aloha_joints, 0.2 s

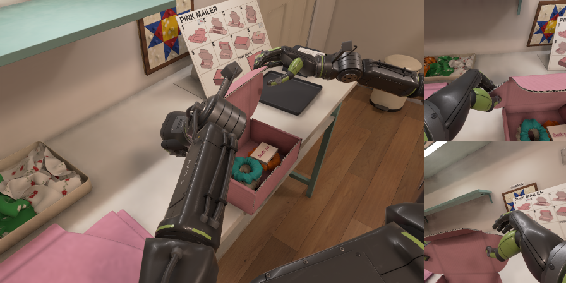R joints 21 51 -28 121 30 -21 82, 516 -132 209, 39 84 -38, 88 -21 43, 47, tips 15 17 124, 21 79 125, 4 80 125, -12 81 122, -28 82 110. L joints 72 60 -72 123 49 -62 96, 505 160 173, 18 -52 -84, -95 -30 -1, 0, tips 16 -40 124, 20 -53 126, 4 -51 125, -13 -49 121, -28 -49 109. Torso joints 341. Base. Camera 135 528 596, 50 -58 -64, -76 -65 0
[1.264, 1.053, -1.249, 2.147, 0.855, -1.088, 1.683, 0.00, 0.016, -0.040, 0.124, 0.020, -0.053, 0.126, 0.004, -0.051, 0.125, -0.013, -0.049, 0.121, -0.028, -0.049, 0.109, 0.374, 0.898, -0.487, 2.109, 0.524, -0.369, 1.432, 0.49, 0.015, 0.017, 0.124, 0.021, 0.079, 0.125, 0.004, 0.080, 0.125, -0.012, 0.081, 0.122, -0.028, 0.082, 0.110, 0.341, 0.000, 0.000, 0.000]

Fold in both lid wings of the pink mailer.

[1.264, 1.054, -1.249, 2.148, 0.856, -1.087, 1.684, 0.00, 0.016, -0.067, 0.110, 0.019, -0.034, 0.117, 0.004, -0.047, 0.123, -0.012, -0.047, 0.120, -0.027, -0.050, 0.109, 0.473, 0.934, -0.545, 2.132, 0.615, -0.546, 1.443, 0.49, 0.015, 0.018, 0.124, 0.021, 0.078, 0.125, 0.004, 0.079, 0.125, -0.012, 0.078, 0.122, -0.028, 0.080, 0.110, 0.341, 0.000, 0.000, 0.000]
